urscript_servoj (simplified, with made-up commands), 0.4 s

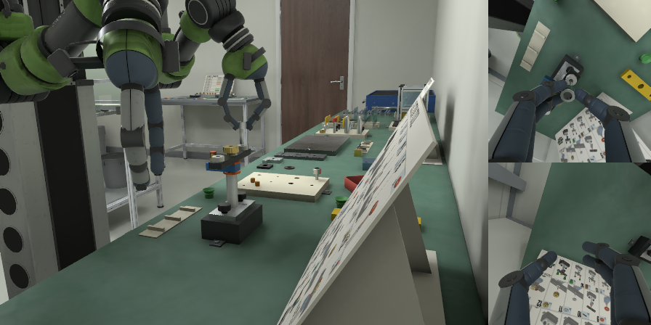R joints 11 -5 121 -29 -87 -137, 442 -348 212, 0 0 -100, -50 87 0, 38, tips 0 -28 145, 12 27 147, -12 27 147. L joints -36 -6 123 -30 -96 -121, 394 39 211, -3 -11 -99, 87 49 -8, 11, tips 0 15 145, 12 -12 146, -12 -14 146. Torso joints 816. Base. Camera 711 -693 313, -39 89 -23, 92 39 -3
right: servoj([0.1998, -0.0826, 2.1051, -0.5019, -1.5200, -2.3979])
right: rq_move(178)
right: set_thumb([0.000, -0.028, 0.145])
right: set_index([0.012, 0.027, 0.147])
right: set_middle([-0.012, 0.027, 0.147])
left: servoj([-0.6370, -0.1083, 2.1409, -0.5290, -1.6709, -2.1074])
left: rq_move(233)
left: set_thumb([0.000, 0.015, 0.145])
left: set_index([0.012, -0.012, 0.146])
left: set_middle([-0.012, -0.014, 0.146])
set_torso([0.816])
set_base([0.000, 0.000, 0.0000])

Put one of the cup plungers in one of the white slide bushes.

right: set_thumb([0.000, -0.028, 0.146])
right: set_index([0.012, 0.027, 0.146])
left: servoj([-0.6356, -0.1115, 2.1237, -0.5280, -1.6564, -2.1002])
left: rq_move(254)
left: set_thumb([0.000, 0.001, 0.139])
left: set_index([0.012, -0.001, 0.142])
left: set_middle([-0.012, 0.001, 0.140])
